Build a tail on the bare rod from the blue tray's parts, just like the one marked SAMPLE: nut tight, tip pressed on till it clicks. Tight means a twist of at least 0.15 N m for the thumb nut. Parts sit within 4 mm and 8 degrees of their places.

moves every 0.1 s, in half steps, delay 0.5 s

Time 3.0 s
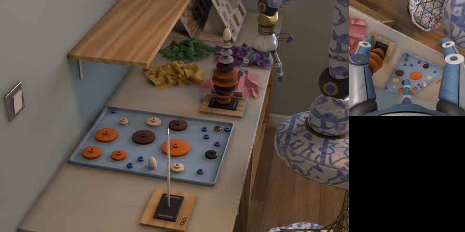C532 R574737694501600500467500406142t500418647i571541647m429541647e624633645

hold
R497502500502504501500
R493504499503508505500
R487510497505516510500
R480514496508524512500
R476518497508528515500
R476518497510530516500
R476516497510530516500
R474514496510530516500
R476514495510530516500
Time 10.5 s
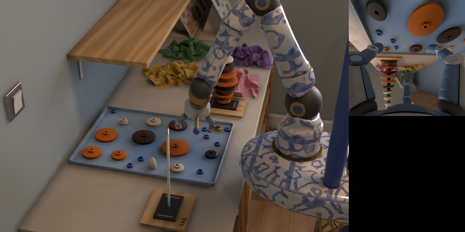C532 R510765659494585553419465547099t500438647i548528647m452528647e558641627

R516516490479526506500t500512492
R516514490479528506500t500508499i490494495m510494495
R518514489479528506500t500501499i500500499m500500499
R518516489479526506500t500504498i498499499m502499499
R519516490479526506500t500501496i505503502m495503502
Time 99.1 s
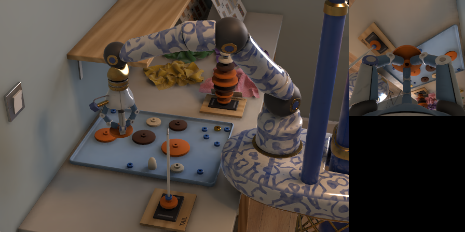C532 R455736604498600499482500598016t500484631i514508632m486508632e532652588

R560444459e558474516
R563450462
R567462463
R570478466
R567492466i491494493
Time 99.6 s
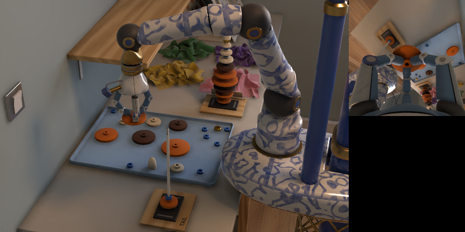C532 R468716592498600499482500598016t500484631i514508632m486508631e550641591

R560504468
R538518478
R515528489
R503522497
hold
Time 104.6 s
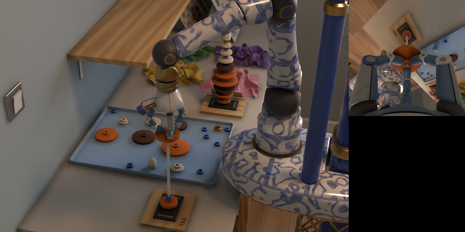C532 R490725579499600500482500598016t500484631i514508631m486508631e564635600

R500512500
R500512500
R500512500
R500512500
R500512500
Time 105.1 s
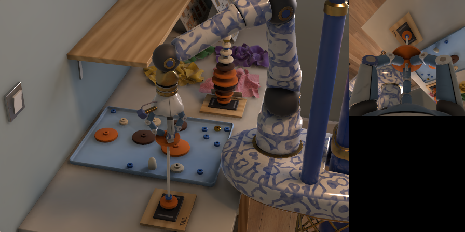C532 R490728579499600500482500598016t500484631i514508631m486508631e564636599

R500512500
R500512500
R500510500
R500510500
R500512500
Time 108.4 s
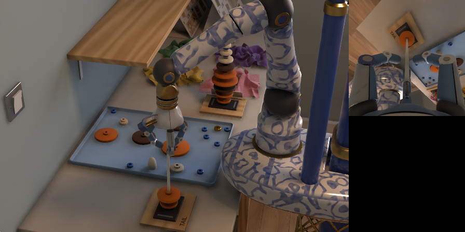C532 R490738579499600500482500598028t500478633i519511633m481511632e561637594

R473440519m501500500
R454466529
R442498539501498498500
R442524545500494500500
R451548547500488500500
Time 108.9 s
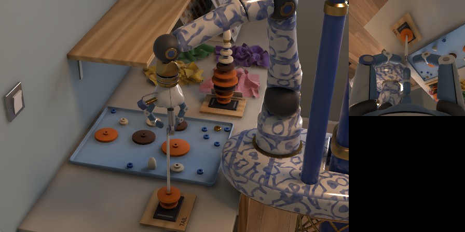C532 R490719580499600499482501598027t500479633i519511632m481511632e565635603

R459564547500482500500e458518472
R466574545500480503500e457520476
R467576543500480503500
R469576545500480503500
R469576545500478500500
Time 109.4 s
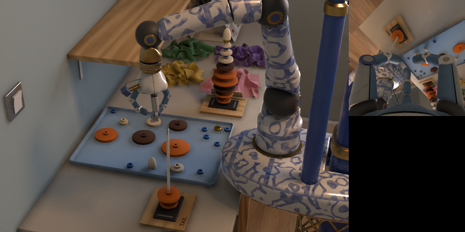C532 R477716589500600499479501598027t500479633i519511632m482511632e559637597

R469576547500478500500
R469576547500478503500
R470576546500480503500
R474576541500480503500
R473576543499478502500
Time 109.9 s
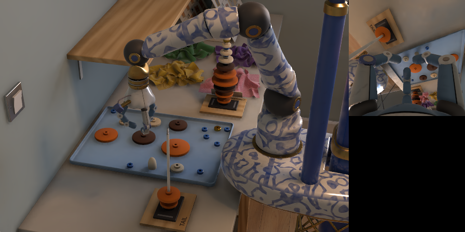C532 R467738602500600499460501592027t500479633i519511632m482511632e543644591

R475576544499478502500
R475576544500480503500
R476576543500480503500
R486574546502486501500e453542517
R495570551e459538520
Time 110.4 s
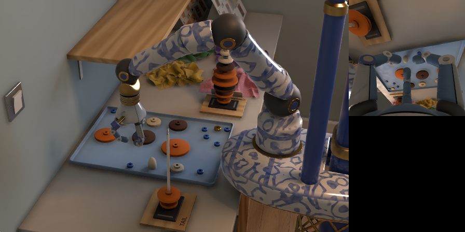C532 R460756612500600499445501583027t500479633i519511632m482511632e531651592

R501570554499498502500e461536529
R502570555
R501560544
R502544525
R502522513502500501500
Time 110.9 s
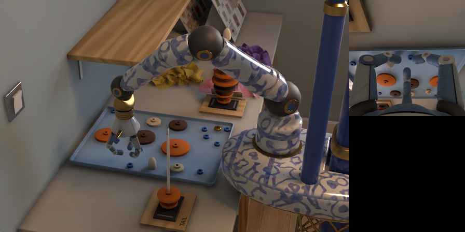C532 R454776624500600499432501573027t500479633i519511632m482511632e516662597

hold
R500500500
hold
hold
R500504500
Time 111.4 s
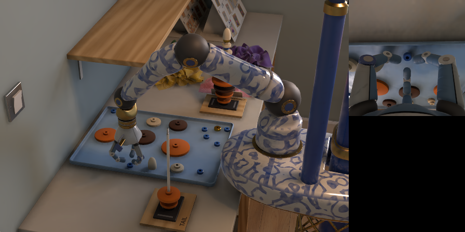C532 R455791635500600498432501573027t500479633i519511632m482511632e508671604

R500508500
R500510500
R500510500
R502510501
R502510501
R500510500
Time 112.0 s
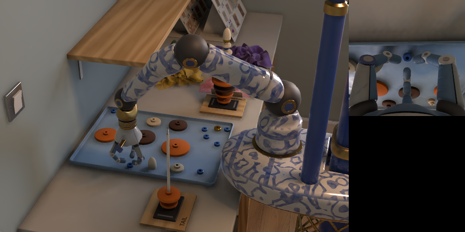C532 R455792635500600499432501573027t500479633i519511632m482511632e507671604

R498508499
R498506499
R500506500
R502506501
R502506501
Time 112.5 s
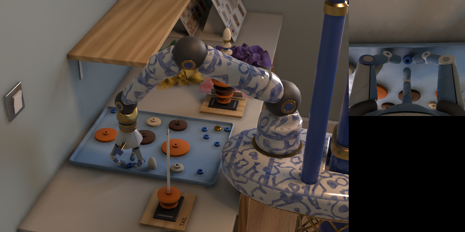C532 R455795635500600499432501573027t500479633i519511632m482511632e506673605

R502506501
R500506500
R500500500
Rm499500501
hold
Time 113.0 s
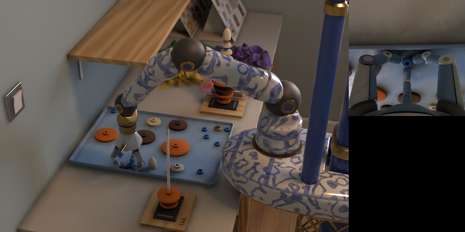C532 R455797635500600499432501573027t500479633i519511632m482511632e505674605

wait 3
Rt500502500i499499500m502499500
R501500498t500505500i496498500m504497500
hold
Rt500504500i496498500m504498500
Rt500499500i499499500m502499500
Rt500501499i498498498m503499498
R500502500t500503497i495497496m506497496
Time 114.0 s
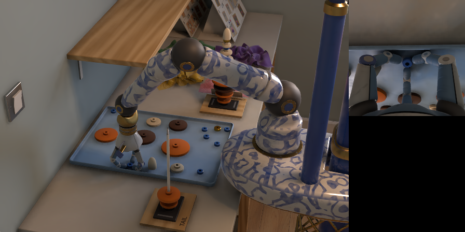C532 R455797635500600499432501573025t500480632i518511632m482510632e505674605

Rt500506497i492496495m508496495
Rt500505497i493496496m507496496
Rm506496496
hold
hold
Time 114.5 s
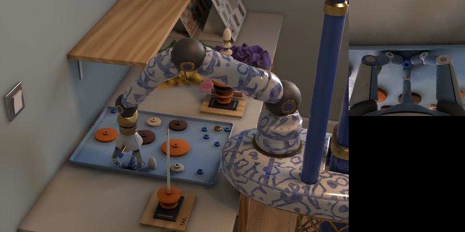C532 R455797635500600499432501573019t500482632i515509632m486508632e505674605

hold
R500502500
hold
hold
hold
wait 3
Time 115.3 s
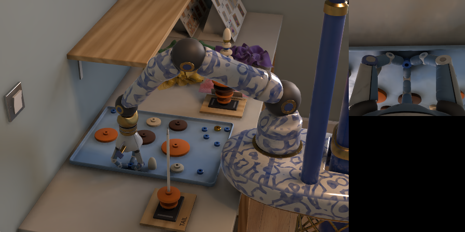C532 R455798635500600499432501573016t500483631i514508631m487508631e505675605

R500494500
R502488501
R502482501
R500478500
R500474497m505495496
R498470499
R500480500
R502492501
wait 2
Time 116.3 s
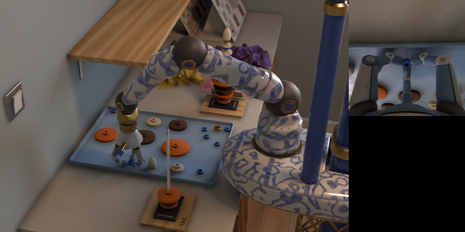C532 R455794635500600499432501573016t500483631i514508631m487508631e507672605

R499486492t500506497i493495495m507495495
R500468482i492495495m508494495
R499446467t500507496m508494494
R500430455
R502420449
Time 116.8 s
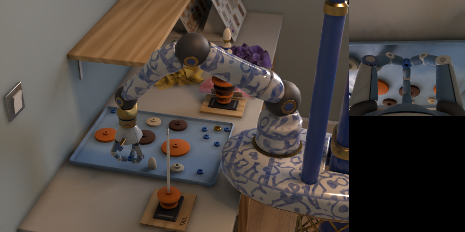C532 R455790635500600499432501573016t500483632i514508631m486507631e508670605

R508418448500502500500
R512420452500508500500
R517420454498516499500
R518422452498520499500
R521422452501522498500e552468474
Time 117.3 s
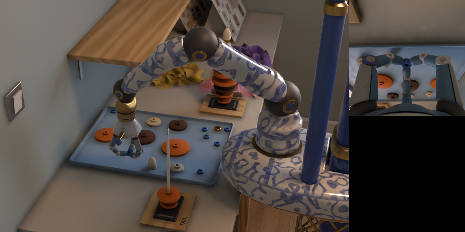C532 R455778627499600499432500573016t500483632i514508631m486507632e513664601

R522424453501522498500e552470477
R524424454501522498500e553470485
R524424457498524499500e552472492
R523422456498524499500
R522422453500522497500
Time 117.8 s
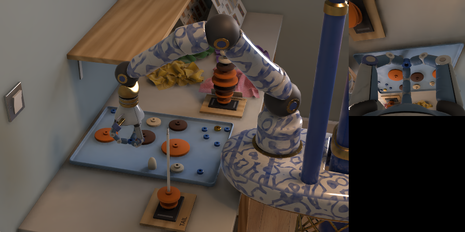C532 R459757614499600499440500580016t500483632i514508631m486507631e527653595

R522424453501522498500
R524426452501522498500
R525426450498524499500i493494494
R531432450498522499500
R539440449500520500500
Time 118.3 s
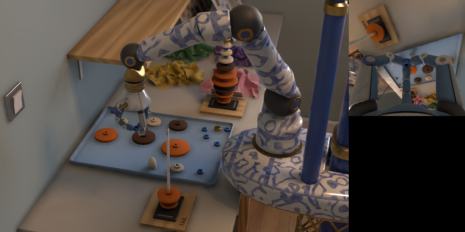C532 R465737603499600499459500591016t500483632i514508631m486507631e541645591

R551454451501512498500
R559466454
R561488458
R557506462498500499500
R538520478
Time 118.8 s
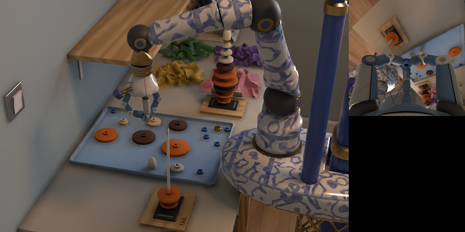C532 R473718590498600499478500597016t500483632i514508631m486507631e553639593

R519526490
R505520497
hold
hold
hold
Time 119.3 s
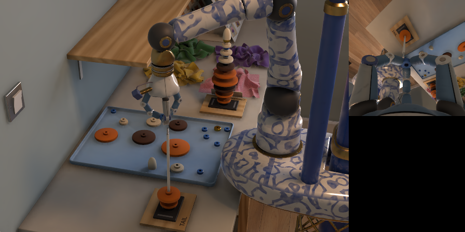C532 R488713579498600499481500598016t500483632i514508631m486507631e564635602

R502502504
R505504507
R505506507
R502506504
R500504500
R500502500
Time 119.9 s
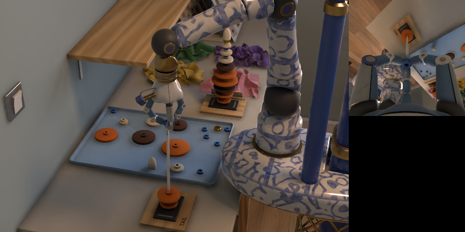C532 R489717579499600499481500598016t500483632i514508631m486507631e565634603

hold
hold
Ri491495494m509496494
hold
hold
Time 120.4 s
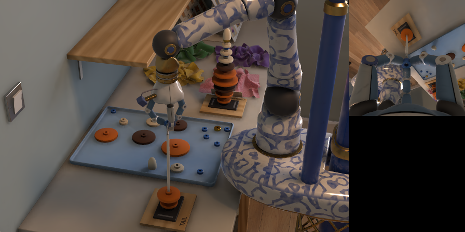C532 R490718580499600499481501598016t500483632i514508631m486507631e565634603

R500500500
R500504500
R500506500
R500506500
R500508500
R500510500
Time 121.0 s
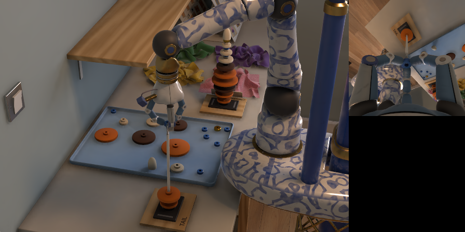C532 R490718580499600499481501598016t500483631i514508631m487508631e565634603

R500512500
R500512500
R499512502
R499510502
R500510500
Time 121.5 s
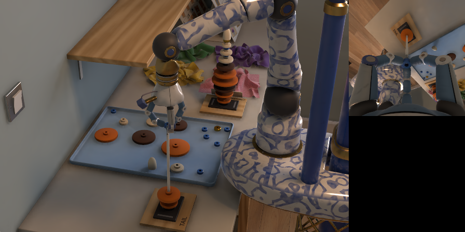C532 R490720580499600499481501598016t500484631i514508631m487508631e565634603

R501510498
R500512500
R502512501
R500510500
R500510500
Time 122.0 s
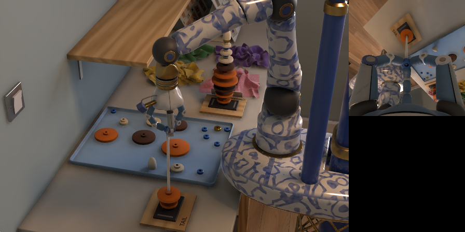C532 R489723580499600499481500598016t500484631i514508631m487508631e564635601

R500512500
R500512500
R500510500
R500510500
R502512501
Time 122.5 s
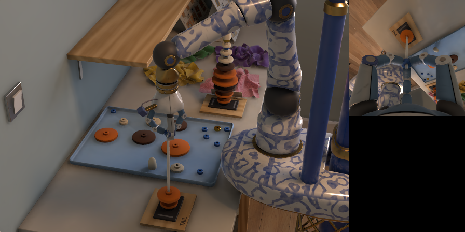C532 R490726580499600499481501598016t500484631i514508631m487508631e564635601

R500512500
R500510500
R500510500
R500510500
R500512500
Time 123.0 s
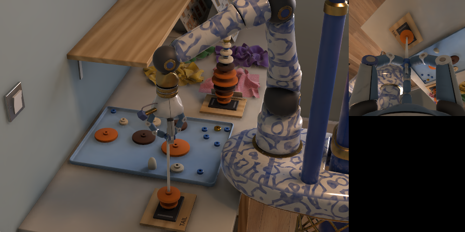C532 R490730580499600499481500598016t500484631i514508631m487508631e563635599

R502512501
R502512501
R500510500
R500510500
R500510500
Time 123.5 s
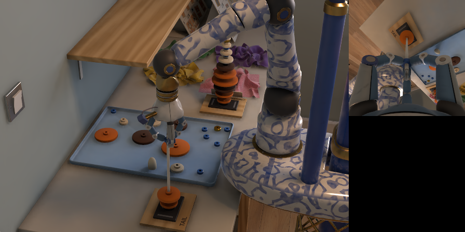C532 R490732579499600499481501598016t500484631i514508631m487508631e563636598

R500512500
R500512500
R500510500
hold
R500502500
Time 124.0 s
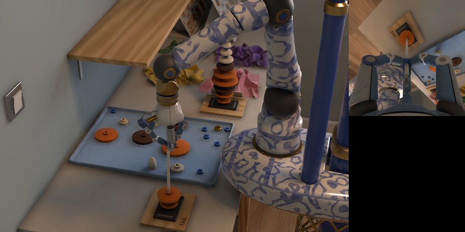C532 R490736580499600499481500598016t500484631i514508631m487508631e562636597

hold
hold
Rt500505497i493496496m507496496
Rt500502499i498499499m502499499
Rt500499500i501500500m499500500
